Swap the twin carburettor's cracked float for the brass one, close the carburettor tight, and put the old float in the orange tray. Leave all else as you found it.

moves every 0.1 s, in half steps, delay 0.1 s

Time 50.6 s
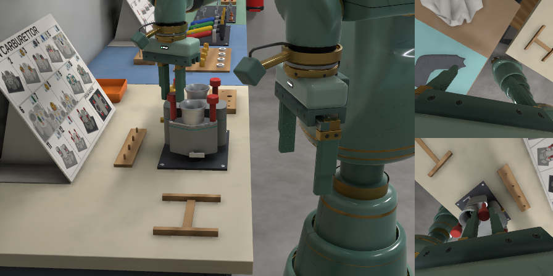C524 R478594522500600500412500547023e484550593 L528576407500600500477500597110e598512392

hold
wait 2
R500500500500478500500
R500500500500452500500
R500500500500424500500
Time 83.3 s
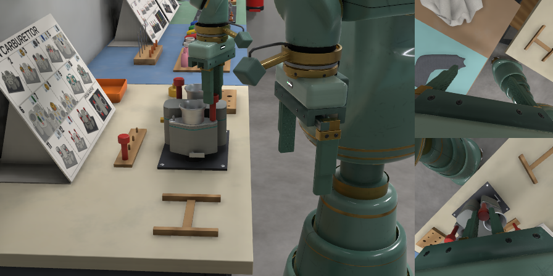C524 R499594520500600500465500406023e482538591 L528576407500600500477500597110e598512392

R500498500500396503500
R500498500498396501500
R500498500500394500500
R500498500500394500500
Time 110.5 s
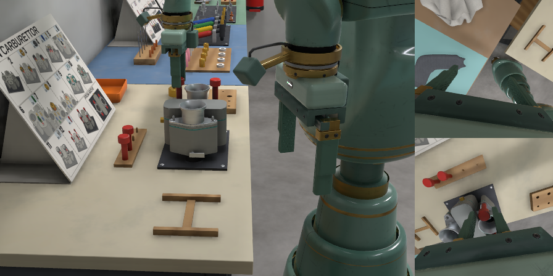C524 R480594550501600500537500593036e488517618 L528576407500600500477500597110e598512392

R500500500500606500500
R501500502500606500500
R501500502500606500500e501512504
R500500500501604502500
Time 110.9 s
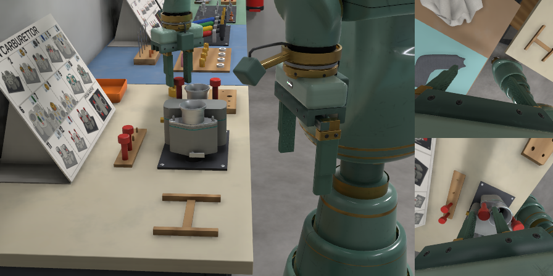C524 R480594550501600500593499538036e489520620 L528576407500600500477500597110e598512392

R500498500501604502500
R500500500498606501500
R501500502498606501500
R503500500500604500500
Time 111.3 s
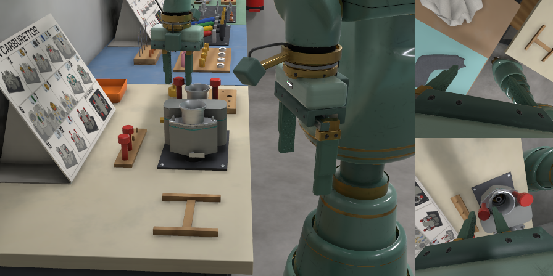C524 R480595550500600499592500460036e489525621 L528576407500600500477500597110e598512392

R502500499500604500500
R500500500500606500500
R501500502500606500500
R501498502500604500500
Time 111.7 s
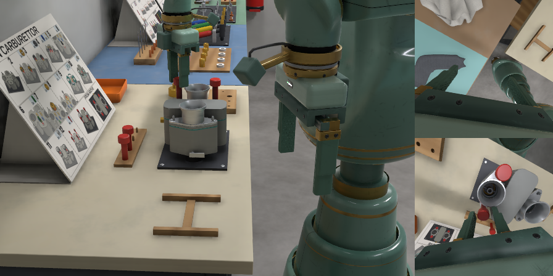C524 R480594550500600500535500406036e489530622 L528576407500600500477500597110e598512392

R501498502500604500500
R501500502500606500500
R500500500500606500500
R500498500500606500500
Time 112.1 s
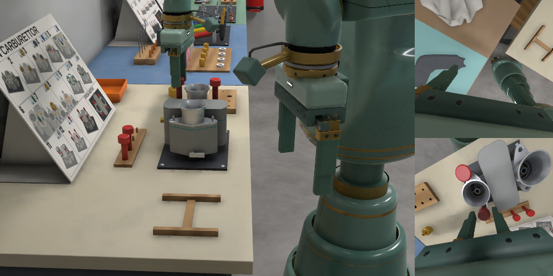C524 R480594550500600500458500409036e490535622 L528576407500600500477500597110e598512392

R501498502500604500500
R503500500500604500500
R500500500502606499500e500518497
R500500500502606499500
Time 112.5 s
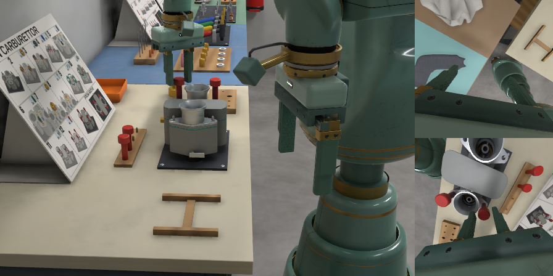C524 R480594551500600500406500467036e491540622 L528576407500600500477500597110e598512392

R500500500500604500500
R500500500500600500500
R502500499500584500500
R502500499500560500500
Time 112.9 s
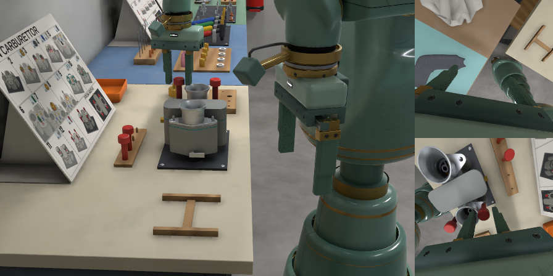C524 R480594551500600500409500542036e492545622 L528576407500600500477500597110e598512392

R502500499500532500500
hold
hold
R501500502500498500493
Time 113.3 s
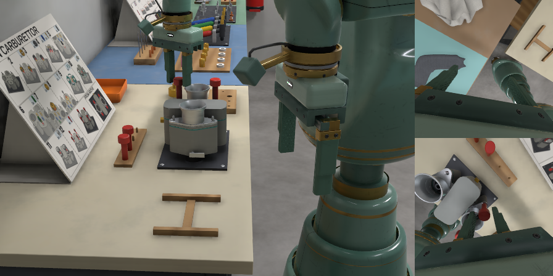C524 R480594550500600500420500560036e492547621 L528576407500600500477500597110e598512392

hold
R501500502500500500493
hold
R502500499500500500493
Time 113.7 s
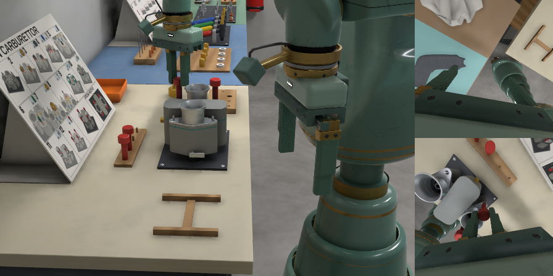C524 R480594551500600500420500559024e492546622 L528576407500600500477500597110e598512392

hold
hold
hold
R503498500500478500500
R503498500500452500500
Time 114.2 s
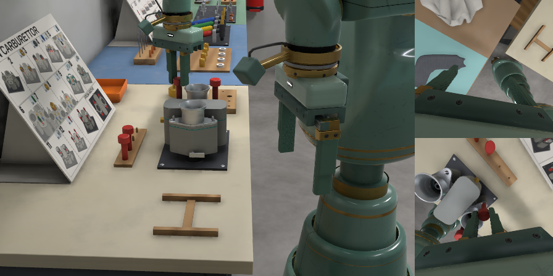C524 R480594551500600500418500558023e492546622 L528576407500600500477500597110e598512392

R503498500500424500500
R503498500500404500500
R501498502500396500500
R501498502500394500500
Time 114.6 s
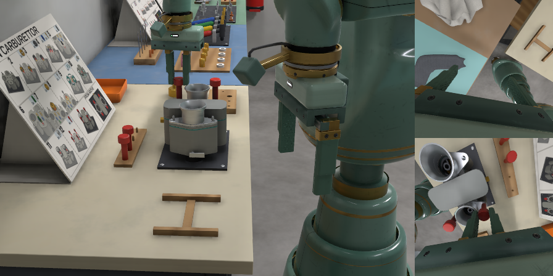C524 R480594551500600500400500491023e491541622 L528576407500600500477500597110e598512392

R501498502500394500500
R501498502500396500500
R500498500500396500500
R500498500500394500500
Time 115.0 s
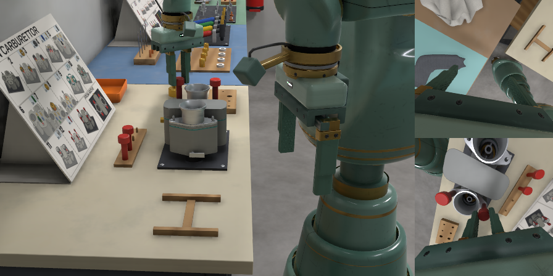C524 R480594550500600500429500429023e490536622 L528576407500600500477500597110e598512392

R500498500500394500500
R500498500501396502500
R500498500498396501500
R500498500500394500500
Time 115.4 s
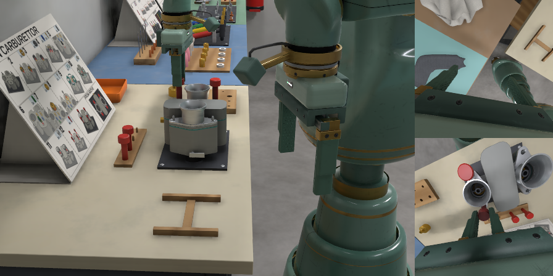C524 R480594550500600500511500401023e489531622 L528576407500600500477500597110e598512392

R500498500500394500500
R500498500500394500500e498470497
R500498500500394500500
R500498500500394500500
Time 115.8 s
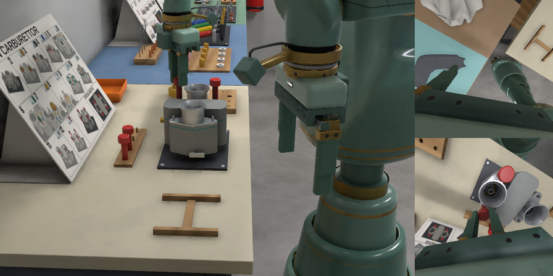C524 R480594550500600500573500431023e489525621 L528576407500600500477500597110e598512392

R502498499500396500500
R502500499500396500500
R500500500500394500500
R500498500500394500500
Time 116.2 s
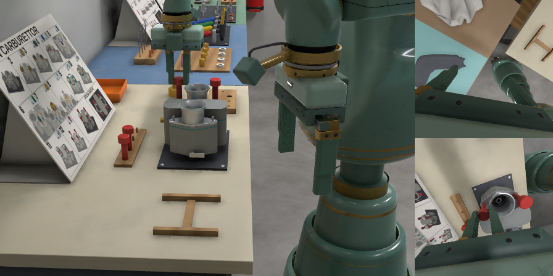C524 R480594551500600500600500504023e489521620 L528576407500600500477500597110e598512392

R500498500500394500500
R500498500500394500500
R500498500500394500500
R500498500500394500500
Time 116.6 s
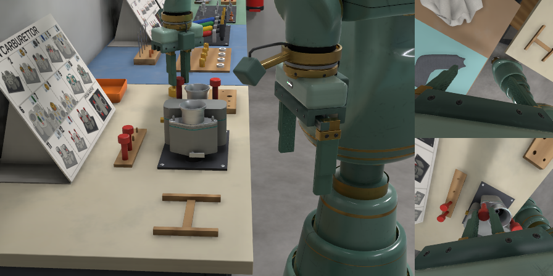C524 R480594551500600500559500581023e489517619 L528576407500600500477500597110e598512392

R503500500500396500500
R503500500500396500500
R503500500500394500500
R501498502500394500500
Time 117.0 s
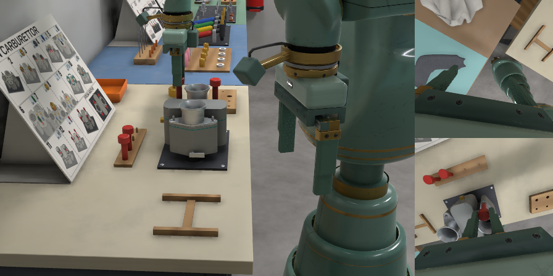C524 R480594551500600500493500600023e489513618 L528576407500600500477500597110e598512392

R503498500500394500500
R502498499500398500500
R502498499500416500500
R500498500500440500500
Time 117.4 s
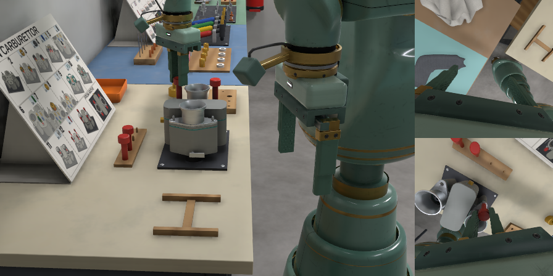C524 R480594551500600500422500562023e489510616 L528576407500600500477500597110e598512392

R500498500500468500500
hold
hold
R500498500500500500514
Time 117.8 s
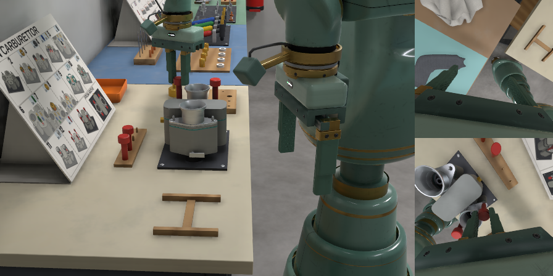C524 R480594551500600500414500550023e489509616 L528576407500600500477500597110e598512392

R500498500500500500513
hold
R503500500
R501500502500504500500
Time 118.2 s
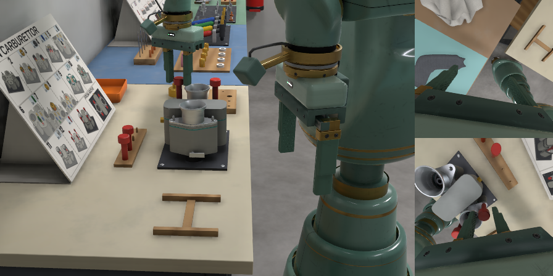C524 R480594550500600500414500550036e489509616 L528576407500600500477500597110e598512392

R501500502500522500500
R500500500500546500500
R502500499500574500500e500504503
R502500499500594500500
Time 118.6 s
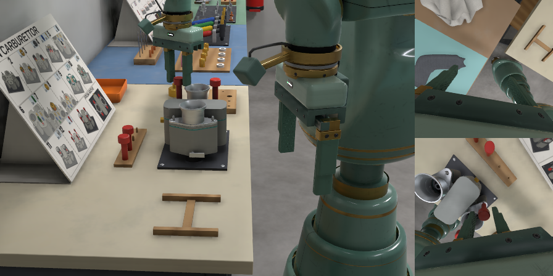C524 R480594551500600500435500576036e489510616 L528576407500600500477500597110e598512392

R501498502500604500500
R501498502500606500500
R500500500500606500500
R500500500500606500500
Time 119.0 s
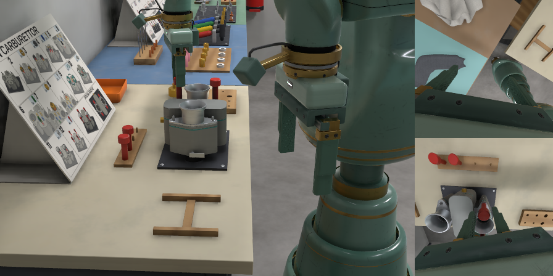C524 R480594551500600500508500600036e488514618 L528576407500600500477500597110e598512392

R500498500500604500500
R503500500500604500500
R501500502498606501500
R500500500498606501500
